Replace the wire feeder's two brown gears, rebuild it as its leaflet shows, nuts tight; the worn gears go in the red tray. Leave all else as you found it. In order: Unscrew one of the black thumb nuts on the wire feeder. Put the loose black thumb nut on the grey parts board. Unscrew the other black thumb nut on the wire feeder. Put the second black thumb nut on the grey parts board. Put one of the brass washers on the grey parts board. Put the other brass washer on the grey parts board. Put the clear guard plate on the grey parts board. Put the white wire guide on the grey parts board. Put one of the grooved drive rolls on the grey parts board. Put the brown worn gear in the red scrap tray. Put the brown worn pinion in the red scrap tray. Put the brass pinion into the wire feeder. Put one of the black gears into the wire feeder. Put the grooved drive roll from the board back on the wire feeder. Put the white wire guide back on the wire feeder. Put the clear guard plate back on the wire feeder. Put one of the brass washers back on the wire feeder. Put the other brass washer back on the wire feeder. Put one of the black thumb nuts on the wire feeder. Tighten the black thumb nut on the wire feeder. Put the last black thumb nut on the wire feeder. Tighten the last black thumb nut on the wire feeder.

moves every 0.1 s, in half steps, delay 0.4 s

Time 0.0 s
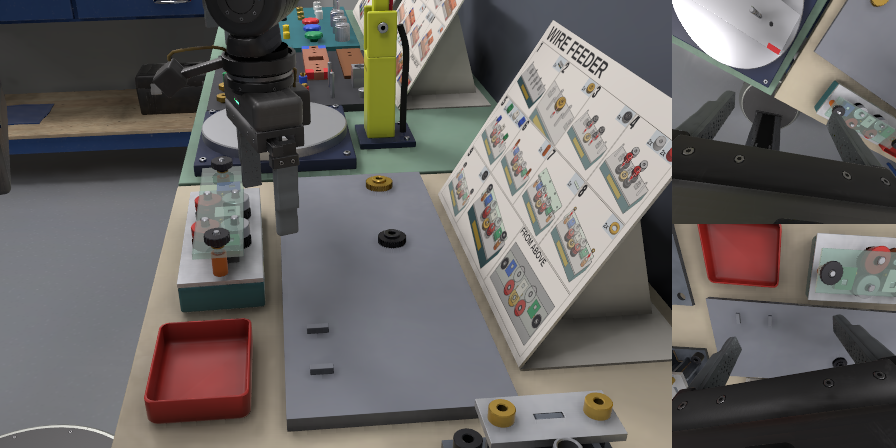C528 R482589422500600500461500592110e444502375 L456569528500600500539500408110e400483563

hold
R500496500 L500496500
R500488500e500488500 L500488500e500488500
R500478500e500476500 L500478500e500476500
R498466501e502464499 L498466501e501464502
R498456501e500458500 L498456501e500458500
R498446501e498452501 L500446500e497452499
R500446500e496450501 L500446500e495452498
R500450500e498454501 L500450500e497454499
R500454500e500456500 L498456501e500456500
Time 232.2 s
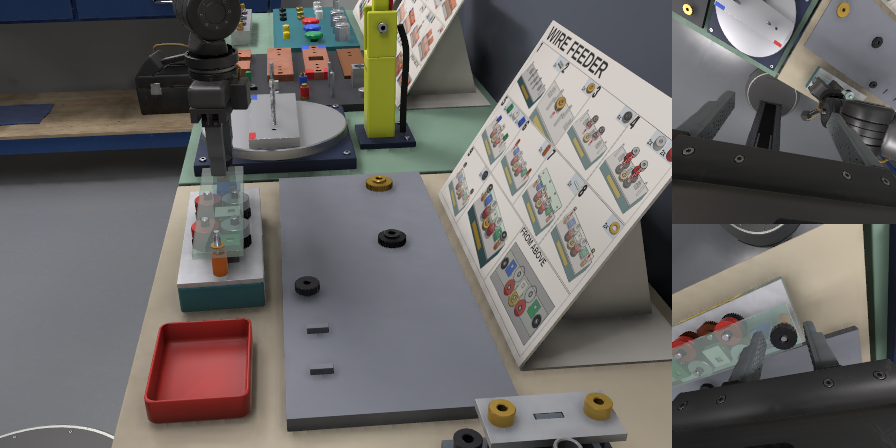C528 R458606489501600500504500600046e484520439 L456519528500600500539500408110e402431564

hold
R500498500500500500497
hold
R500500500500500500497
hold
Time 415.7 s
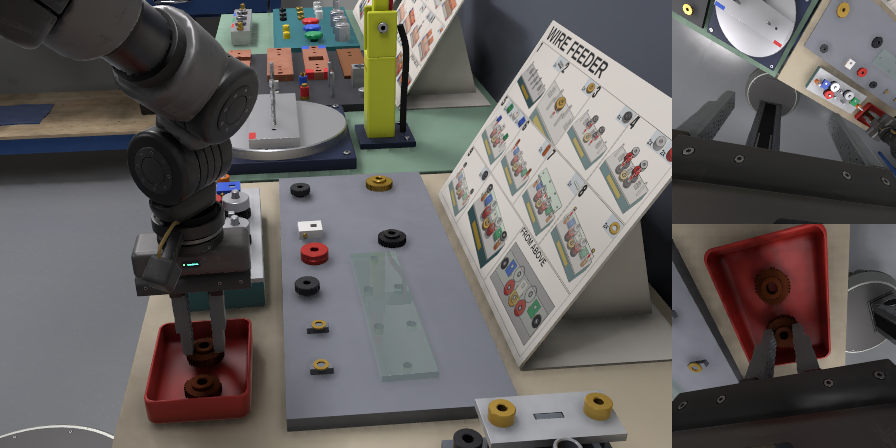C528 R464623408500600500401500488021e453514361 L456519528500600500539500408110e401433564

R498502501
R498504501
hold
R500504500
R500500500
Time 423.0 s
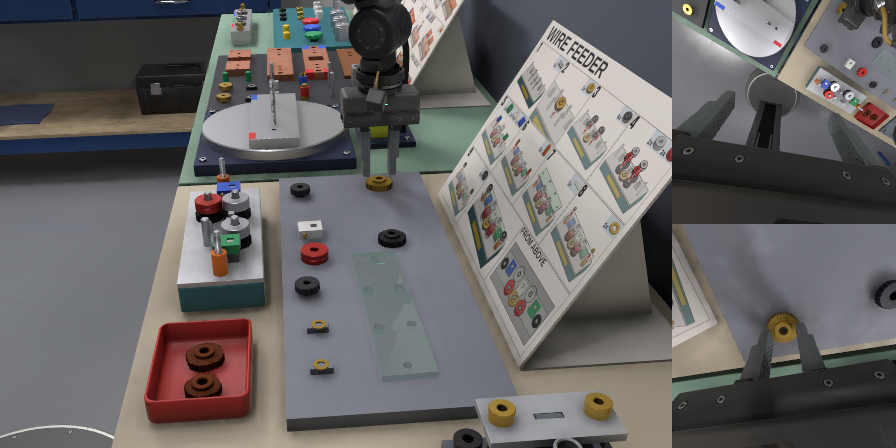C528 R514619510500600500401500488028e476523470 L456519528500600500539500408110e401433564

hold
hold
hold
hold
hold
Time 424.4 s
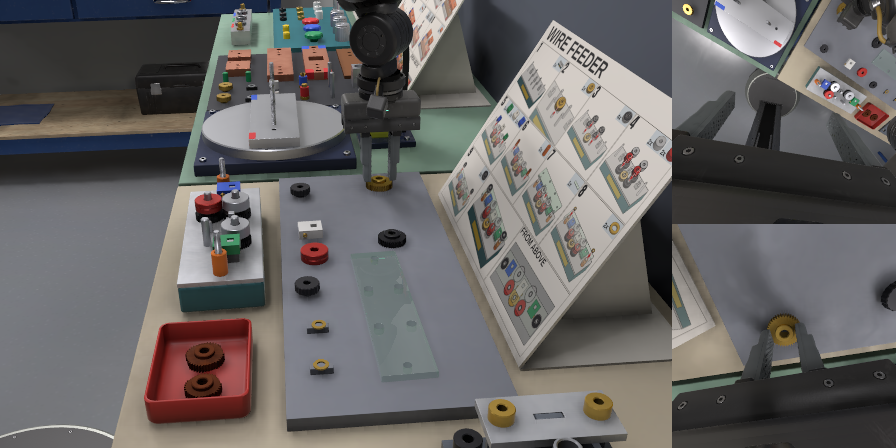C528 R514621510500600500401500488027e476525471 L456519528500600500539500408110e401433564

hold
R500504500
R500506500
R500500500
hold
hold
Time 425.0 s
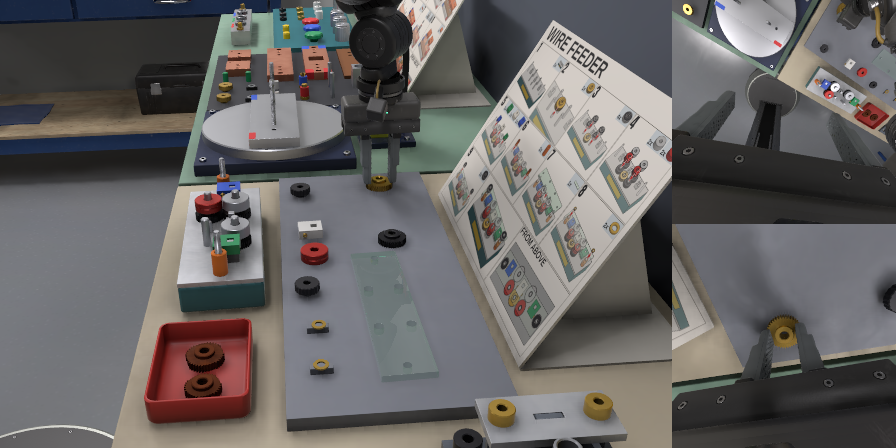C528 R514622510500600500401500488027e475525471 L456519528500600500539500408110e401433564

hold
hold
hold
R500500500500500500496
hold
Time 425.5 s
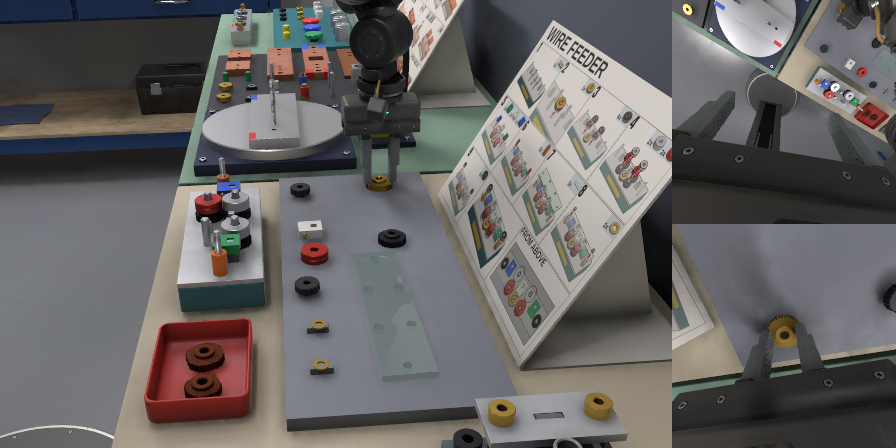C528 R514622510500600500401500488027e476525471 L456519528500600500539500408110e401433564

hold
hold
R498500501500500500495
hold
hold
hold
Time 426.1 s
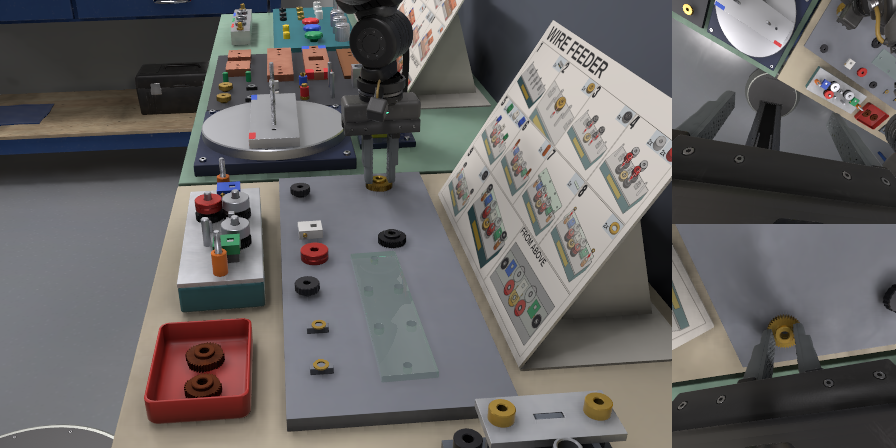C528 R514622510500600500401500488023e475525471 L456519528500600500539500408110e401433564

R500500500500500500495
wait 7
R500488500
R497476499
R490460489
R476450481
R464448464
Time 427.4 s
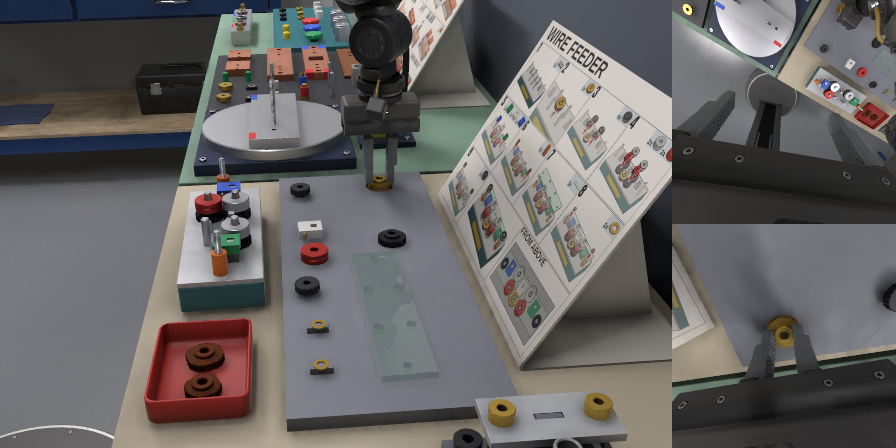C528 R514621510500600500401500488021e476525471 L456519528500600500539500408110e401433564

R452454455
R447458451
R445460452e517460428
R443470452e511458437
R440480449
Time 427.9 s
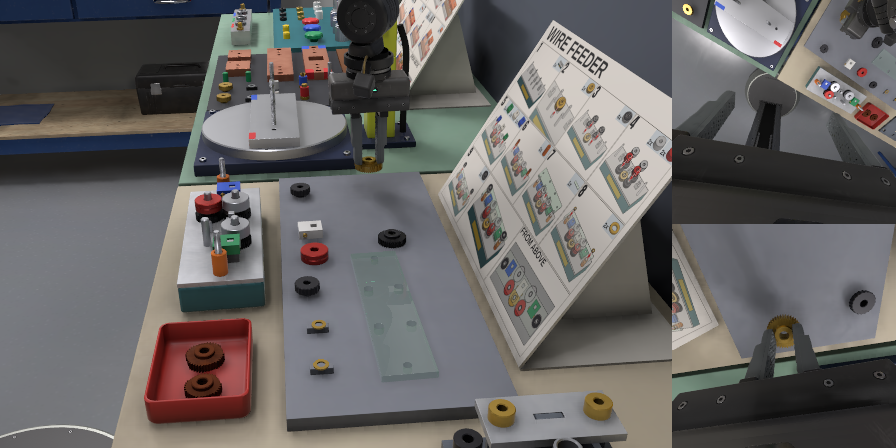C528 R508610504501600500401501488021e483516454 L456519528500600500539500408110e401433564

R436490446
R436492444
R436494446
R436494446e500494451
R434494447
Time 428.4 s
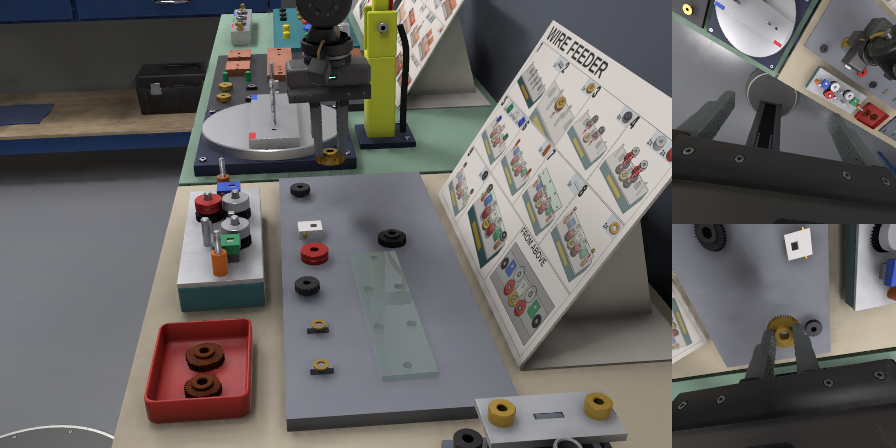C528 R493603491501600500401501488021e486509437 L456519528500600500539500408110e401433564

R434492447e498482458
R436492446e498476465
R436492446
R436492446
R437496448
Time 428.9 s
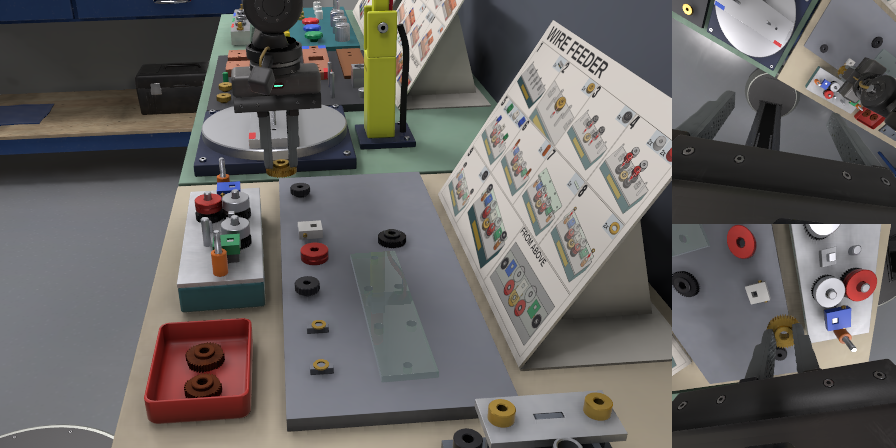C528 R476602478500600500401500488021e485507424 L456519528500600500539500408110e401433564

R443512452
R450526461500502500500e497522484
R470530477
R488526491
R497516499
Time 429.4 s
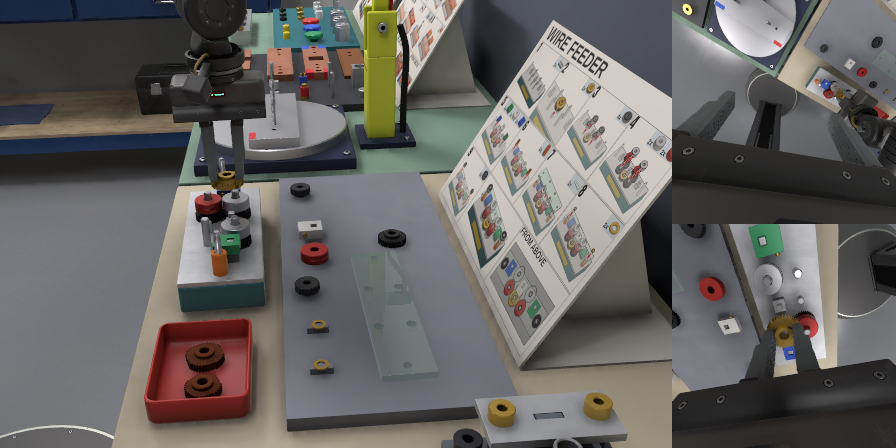C528 R461601464500600500401500488021e484507415 L456519528500600500539500408110e401433564

R500506500
hold
hold
hold
hold
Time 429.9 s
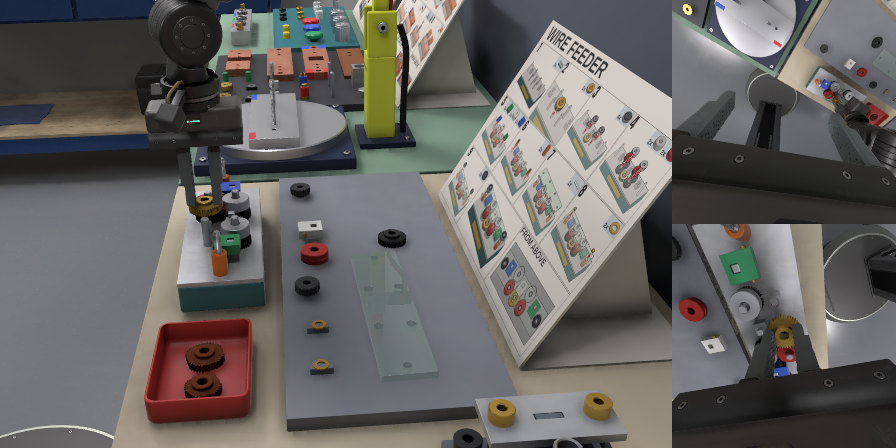C528 R457607461500600500401500488021e484511414 L456519528500600500539500408110e401433564

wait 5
R501500502
R501502502
R499504503
R498506501
R500506500
R500506500
R500506500
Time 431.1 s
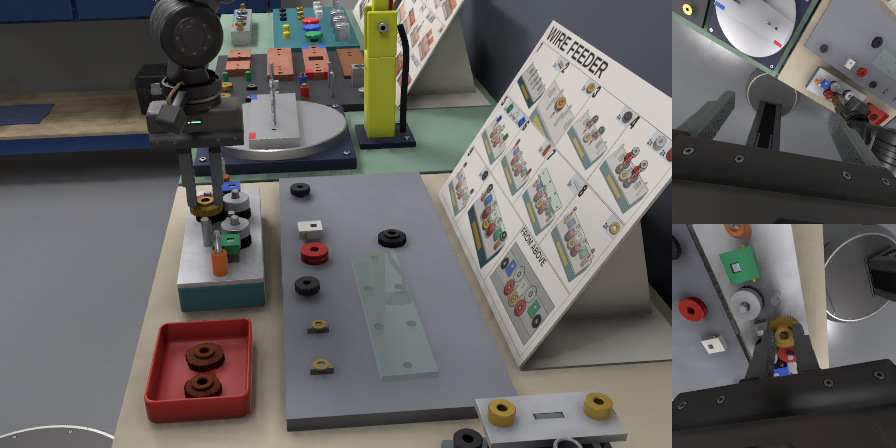C528 R457607462500600500401500488021e484512414 L456519528500600500539500408110e401433564

R500506500
R501506502
R501506502
R498506501
R498506501
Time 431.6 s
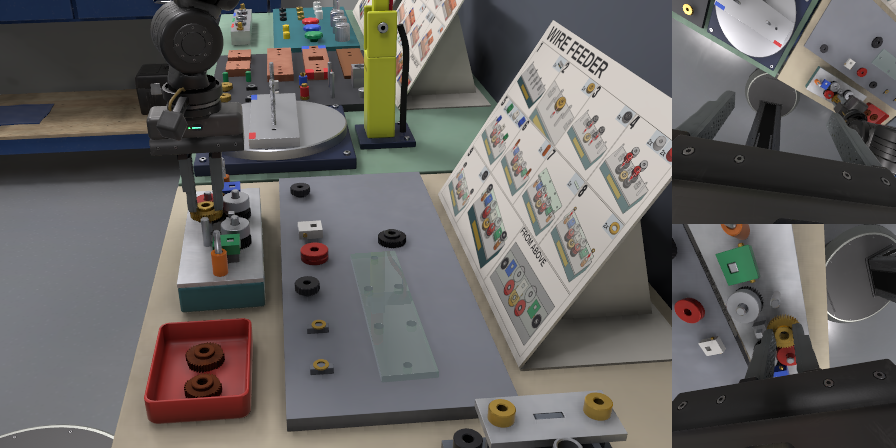C528 R457609462500600500401500488021e484513414 L456519528500600500539500408110e401433564

R498506501
R500506500
R500506500
R500506500
R500506500
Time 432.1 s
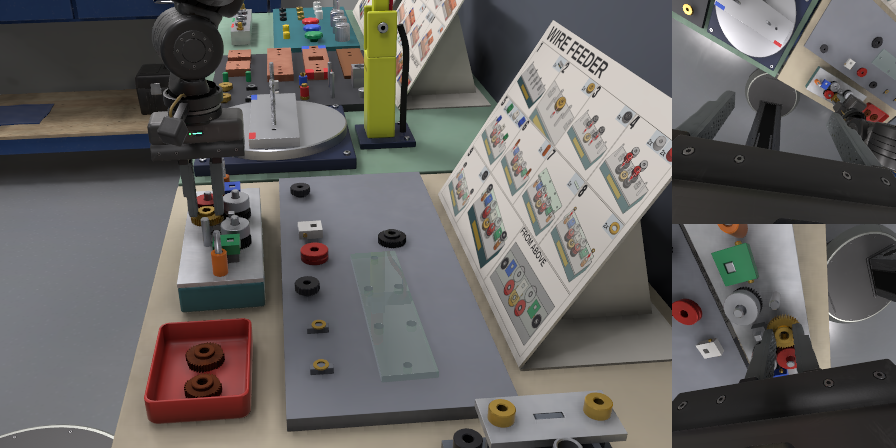C528 R457611462500600500401500489021e484515415 L456519528500600500539500408110e401433564

R498506501
R498506501
R500506500
R500506500
R500506500
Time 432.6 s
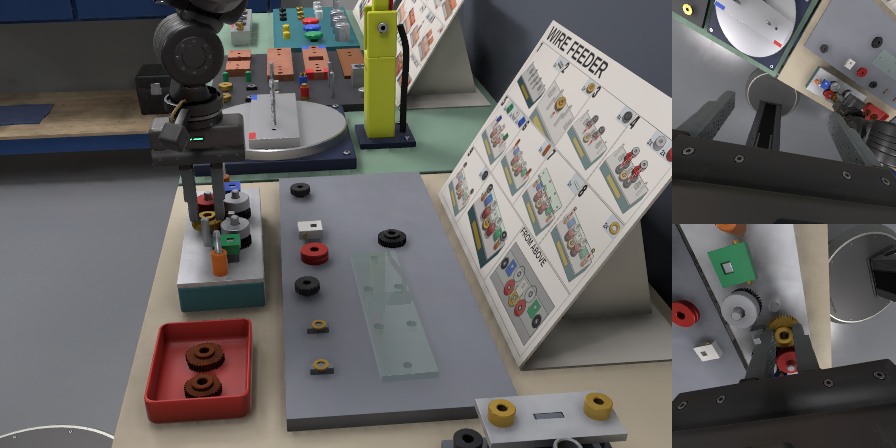C528 R457612462500600500401500488021e483516415 L456519528500600500539500408110e401433564

R498506501
R498506501
R498506501
R500500500
hold
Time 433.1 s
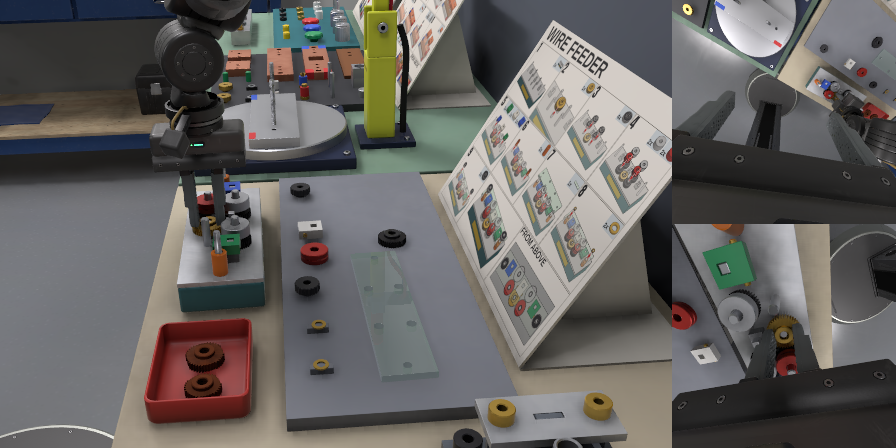C528 R457614462500600500401500488021e483518415 L456519528500600500539500408110e401433564

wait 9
R498500501500500500515
R498500501500500500504
hold
R506500500499500498495
hold
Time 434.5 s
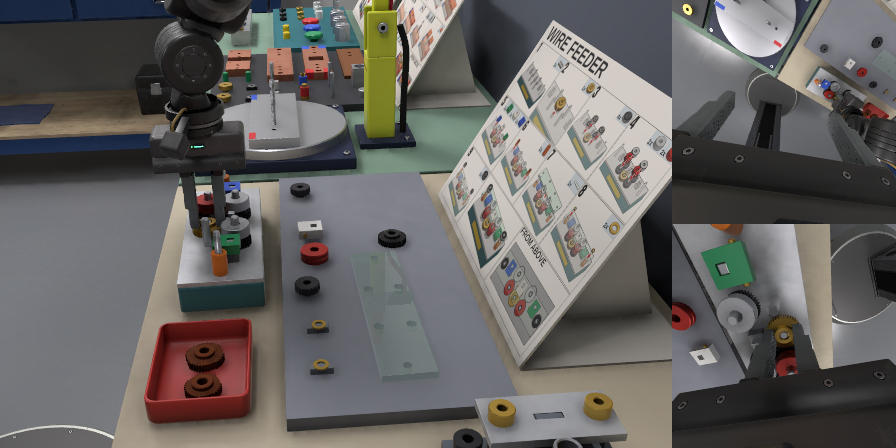C528 R457615462500600500401500488021e483518415 L456519528500600500539500408110e401433564

hold
R501500502500500500496
hold
hold
hold
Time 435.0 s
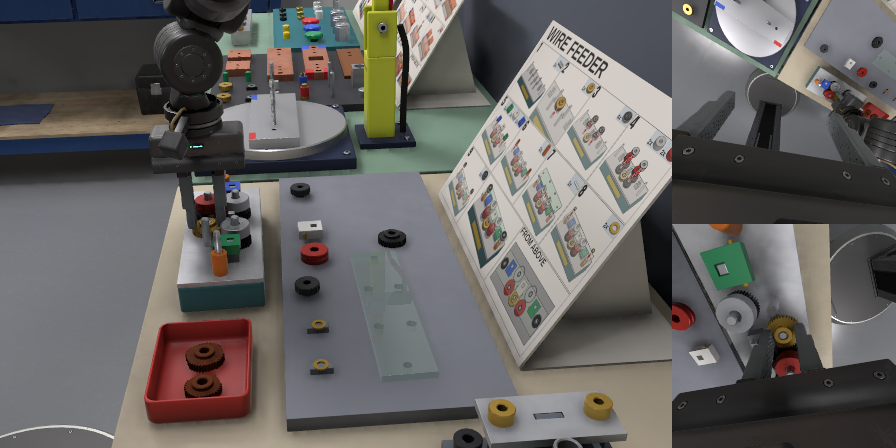C528 R456615462500600500401500488029e483518415 L456519528500600500539500408110e401433564

hold
hold
hold
R499496498
R499490498
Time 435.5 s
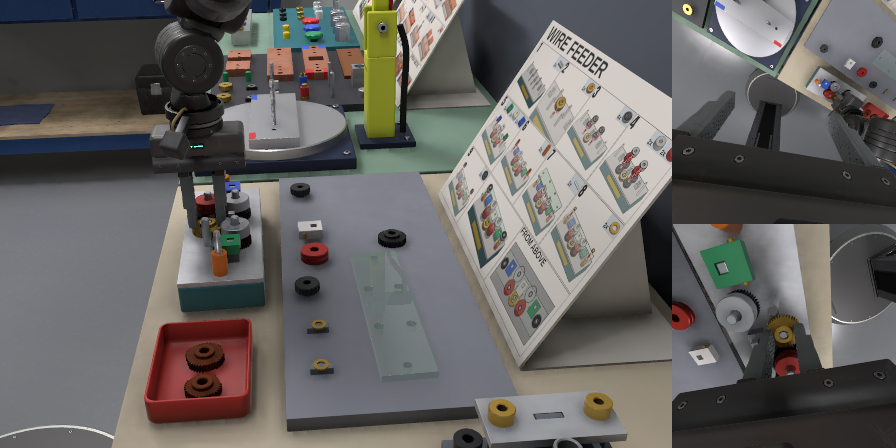C528 R457615462500600500401500488025e483518415 L456519528500600500539500408110e401433564

R500480500
R498468501
R498462501
R498464501
R500472500
R500482500
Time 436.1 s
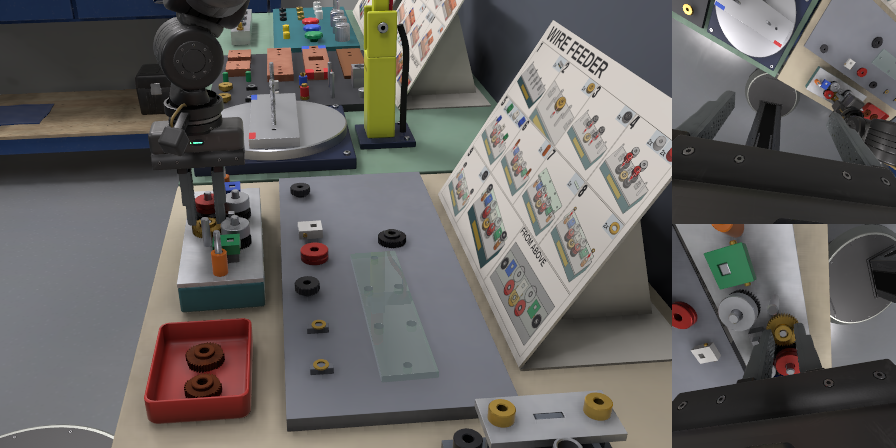C528 R457612462500600500401500488025e484515415 L456519528500600500539500408110e401433564

hold
R500496500
hold
hold
hold
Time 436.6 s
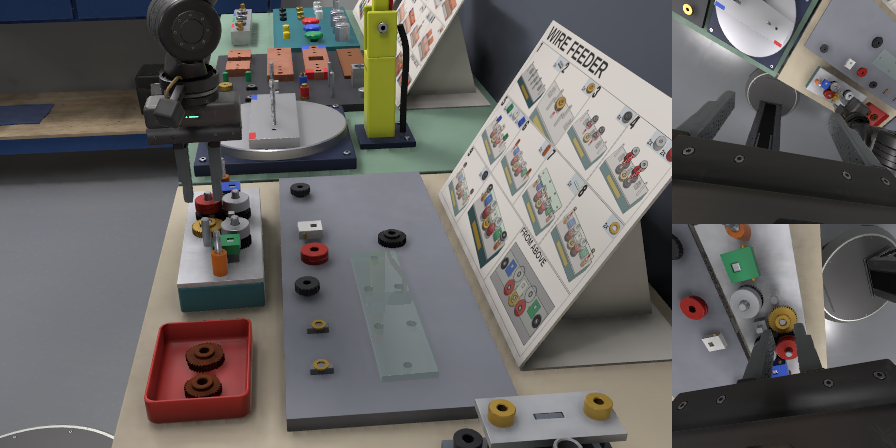C528 R456605462500600500401500488025e484510414 L456519528500600500539500408110e401433564

R509498501500496500504
R522494503500490500500
R541486507500480500500
R554482508500472500500
R563486509500468500500
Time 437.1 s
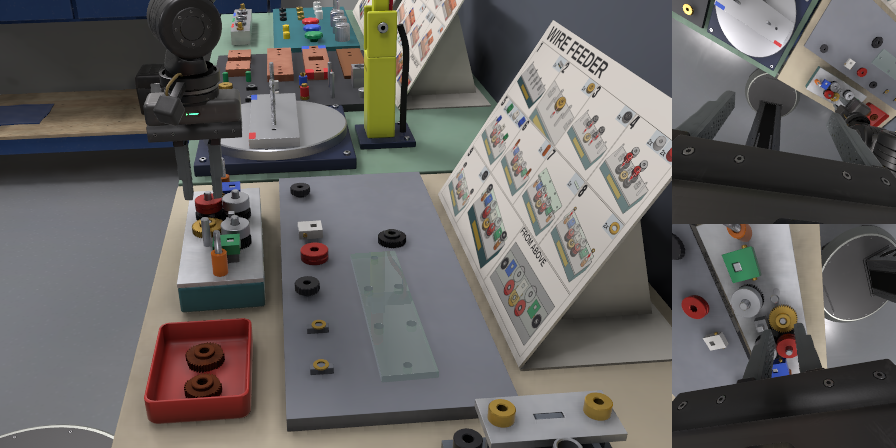C528 R457604462500600500401500487025e484510414 L456519528500600500539500408110e401433564

R562492508500466500500
R560500506500466500500e500488494
R559506504500466500500
R558510503500466500500
R559510504501466497500
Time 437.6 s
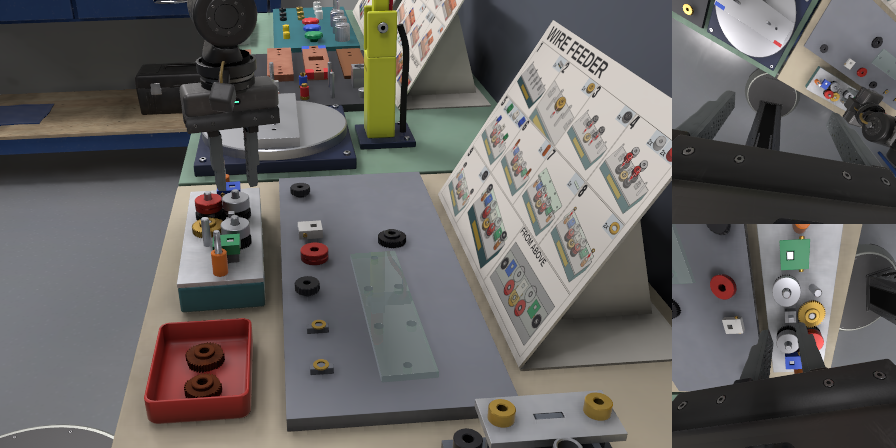C528 R470601464500600500407500464029e483506411 L456519528500600500539500408110e401433564

R558512503501466497500
R558510503500466500500
R558510503500464500500
R557510505500464500500e505496520
R555510506499466498500
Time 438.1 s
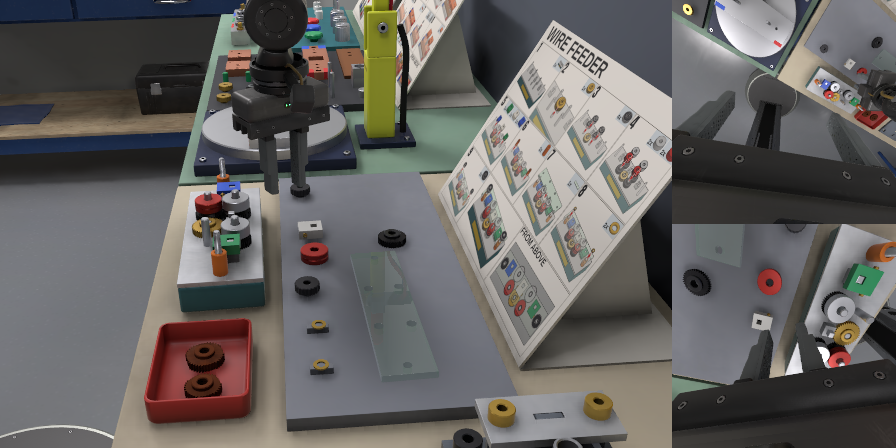C528 R485604464500600500422500438029e483506411 L456519528500600500539500408110e400433563

R557508505501466497500
R556510501500466500500
R558510503500466500500
R557518505499466498500
R553526505501466497500
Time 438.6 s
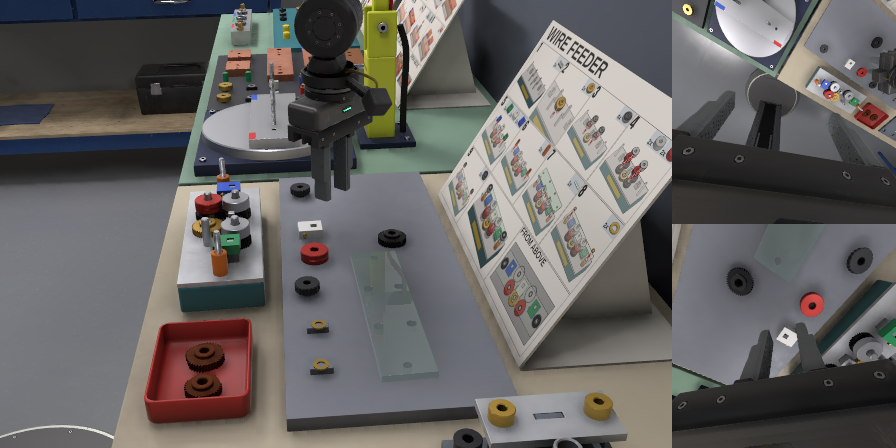C528 R500606465500600500444500417029e484506415 L456519528500600500539500408110e401433564

R544534505502470499500
R536538506500476500500
R520536503499486498500
R507528502
R500516500
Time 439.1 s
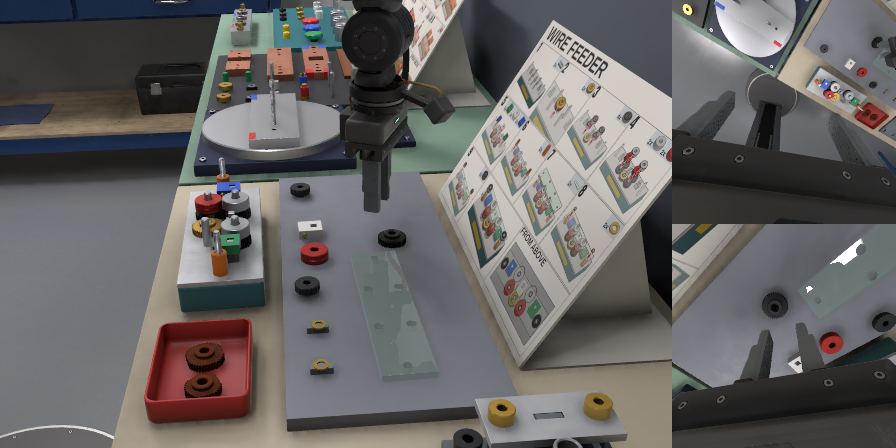C528 R514612466500600500471500404029e485509423 L456519528500600500539500408110e401433564

R497506499
hold
hold
hold
hold
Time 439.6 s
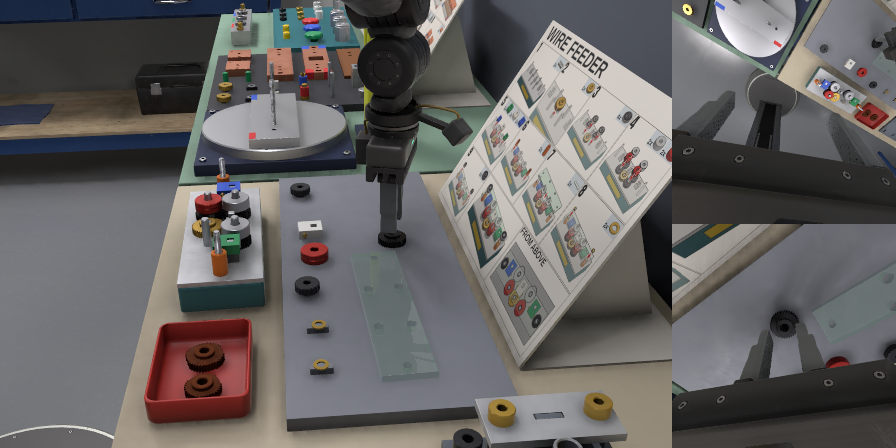C528 R516618467500600500477500403029e485513427 L456519528500600500539500408110e401433564

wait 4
R500500500
R500502500
R500506500
R502510499
R502512499
R500510500
R500508500
R500506500
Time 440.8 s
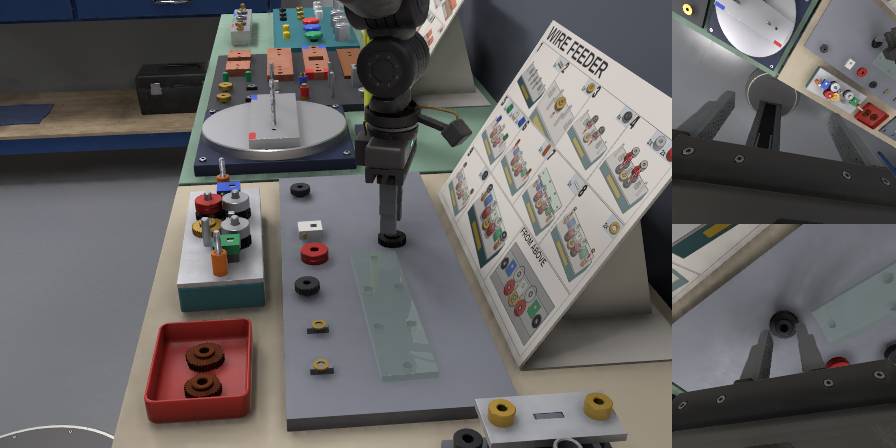C528 R516619467500600500477500403029e485514427 L456519528500600500539500408110e401433564

hold
hold
hold
hold
hold
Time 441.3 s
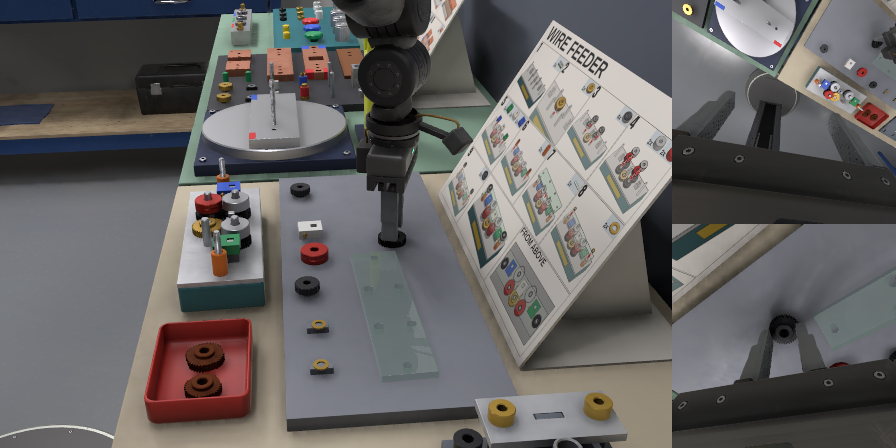C528 R517621467500600500477500403029e485515427 L456519528500600500539500408110e401433564

R500500500
R500502500
R500504500
R500504500
R500504500
hold
R499502498
R500500500
hold
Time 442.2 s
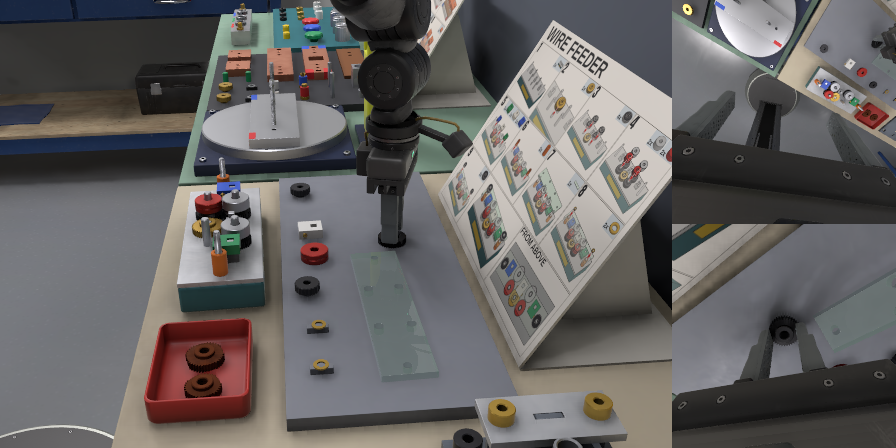C528 R517622467500600500477500403029e485516428 L456519528500600500539500408110e401433564

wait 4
R498500501500500500495
hold
hold
hold
R499498498500500500495
hold
R502500499500500500495
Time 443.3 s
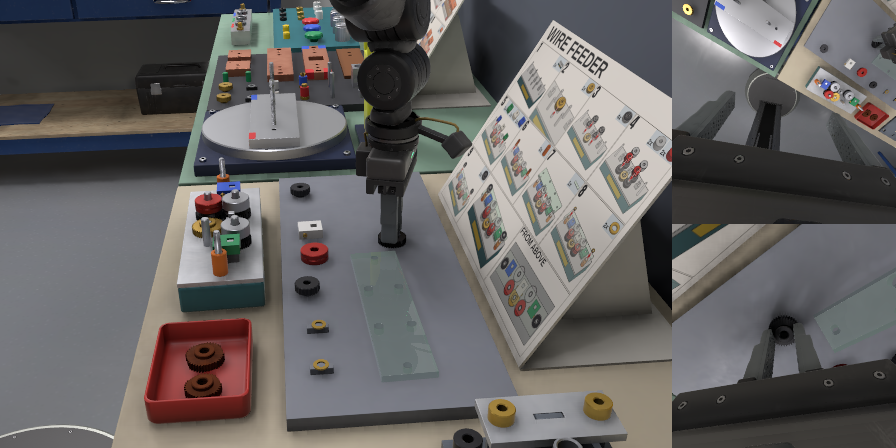C528 R517622467500600500477500403024e485516428 L456519528500600500539500408110e401433564

hold
hold
hold
hold
hold
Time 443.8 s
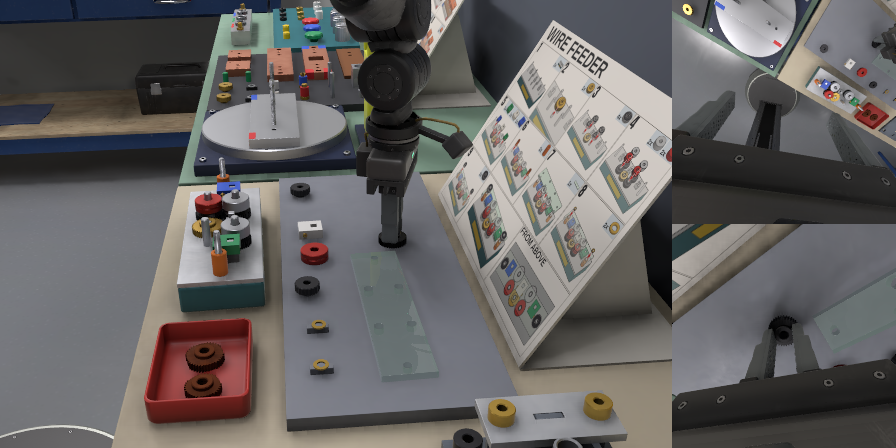C528 R517622466500600500477500403021e485516428 L456519528500600500539500408110e401433564

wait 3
R498488501
R497474499
R488458496
R470450494
R453444487
R439448484
R431454480
R429462481
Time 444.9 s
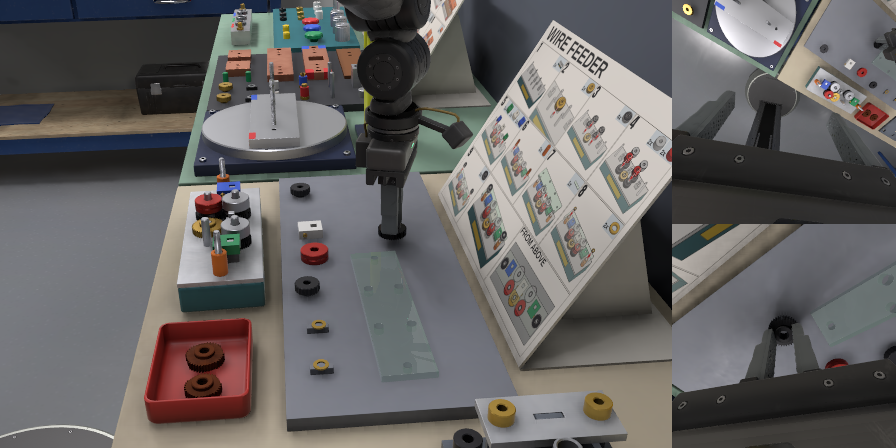C528 R515616466500600500477500403021e485511423 L456519528500600500539500408110e401433564

R425474480e490478461
R421484479
R417490481
R417490481
R417488481
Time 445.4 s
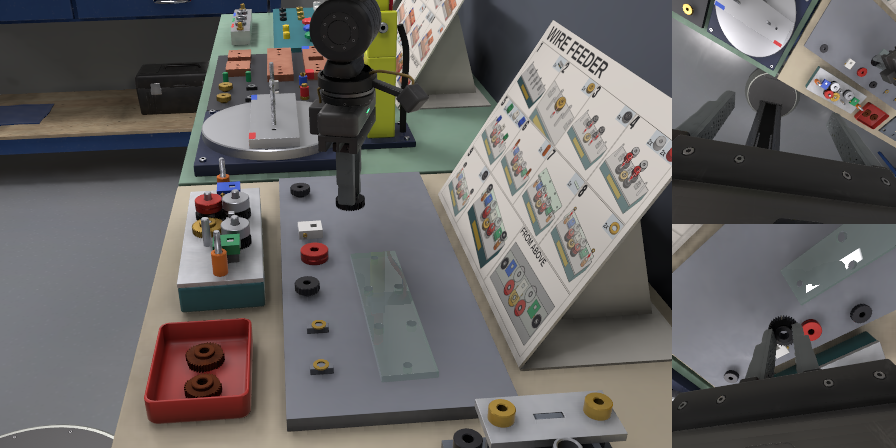C528 R499604462501600500477501403021e483503410 L456519528500600500539500408110e401433564

R419488480
R419488482
R422492483e499496496
R423500485
R430508487
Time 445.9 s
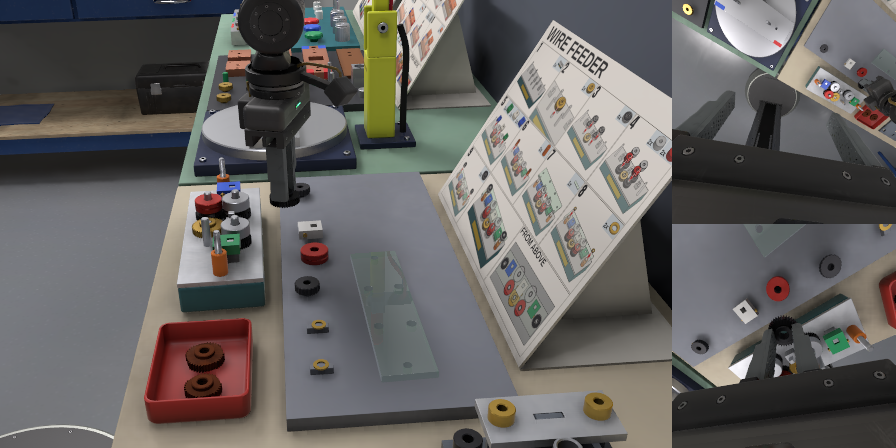C528 R478601457501600500477501403021e481502403 L456519528500600500539500408110e401433564

R452518490499498503500
R479520495
R496514499
R500506500
hold
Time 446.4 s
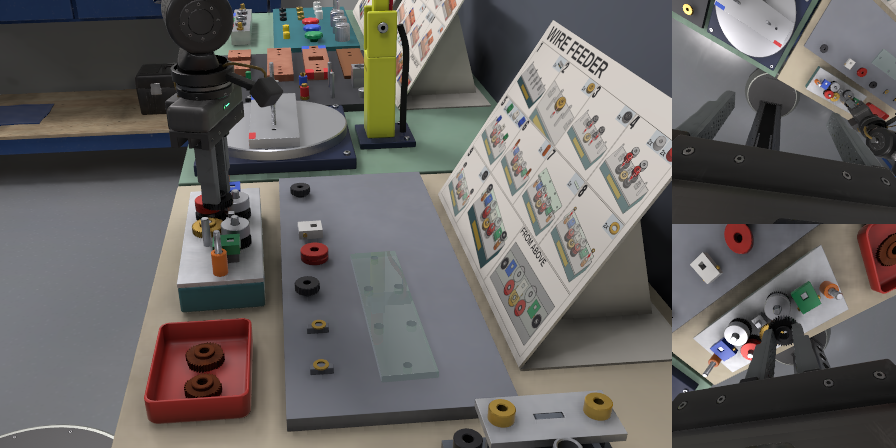C528 R459601453501600500477500403021e481505404 L456519528500600500539500408110e401432564

hold
hold
hold
hold
hold
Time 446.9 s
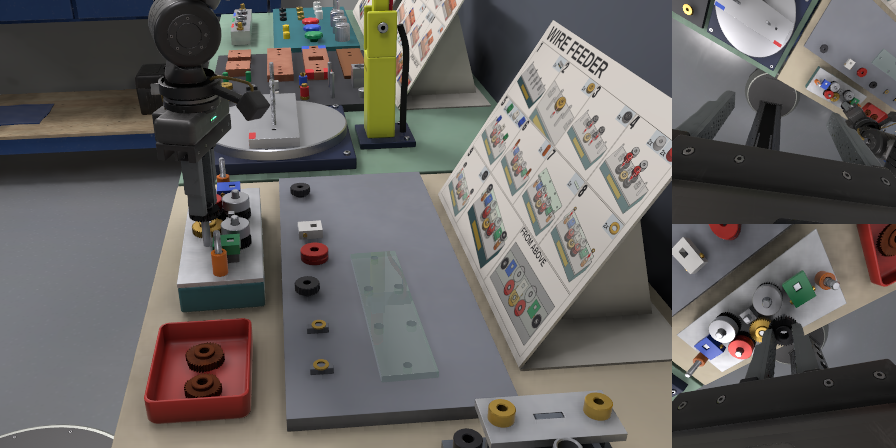C528 R458604452500600500478500403021e481506404 L456519528500600500539500408110e401432564

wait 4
R501500502
R501504502
R500506500
R500506500
R498506501
R498506501
R498506501
